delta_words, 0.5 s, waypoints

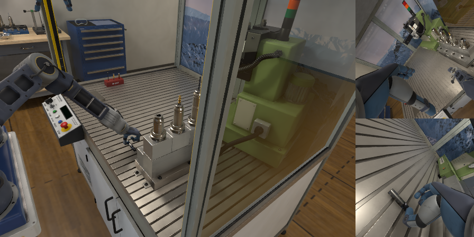R -179 718 880, 0 100 0, 79 0 61, 17, tips 14 18 91, 14 60 91, 6 37 62, -9 34 55. L -414 117 839, 0 100 0, -80 0 -60, 81, tips 13 10 103, 18 -89 104, 3 -89 105, -11 -90 102. Camera 755, 4 54 84, 100 -7 0

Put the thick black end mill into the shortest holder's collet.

R left 3 down 39 away 3 tipaway 0 close 1t500500500i500500500m500500500r500500500 L right 0 tipaway 0
